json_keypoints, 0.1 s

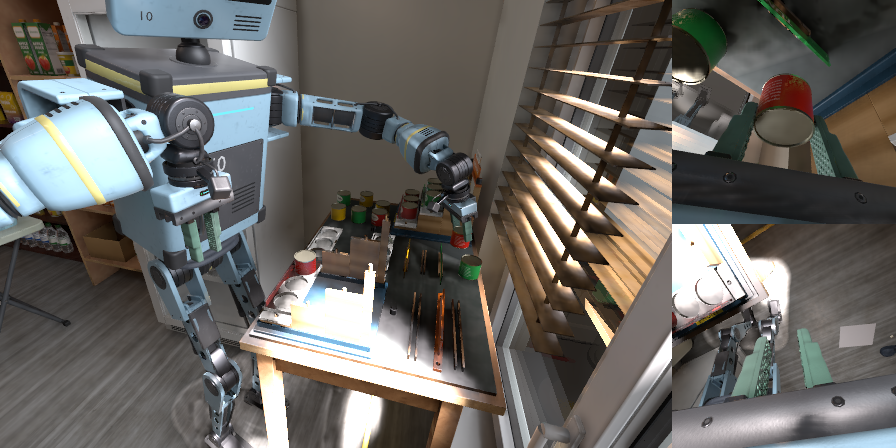R 298 -247 257, 0 0 -100, 1 -100 0, 28. L 618 381 87, 23 21 -95, -67 74 0, 52. Base. Camera 720 -542 551, -44 77 -46, 86 51 2
{"right": {"points": [298.3, -247.3, 376.6, 298.1, -223.5, 256.6, 298.8, -271.1, 256.6]}, "left": {"points": [590.4, 355.5, 200.6, 594.0, 407.9, 86.8, 642.5, 354.1, 86.6]}, "base": [0.0, 0.0, 0.000]}

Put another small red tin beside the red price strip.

{"right": {"points": [297.9, -247.4, 376.9, 297.8, -223.5, 256.9, 298.5, -271.2, 256.9]}, "left": {"points": [587.5, 323.7, 214.0, 587.5, 368.5, 98.3, 634.8, 327.4, 99.4]}, "base": [0.1, -0.2, 0.000]}
